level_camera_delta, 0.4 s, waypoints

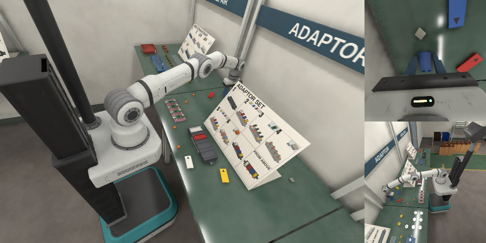R 380 663 978, 0 100 0, -95 0 -31, 41. Base. Camera 1480, 5 70 71, 100 -7 0

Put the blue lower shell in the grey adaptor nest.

R500500500500500500496 B501500500
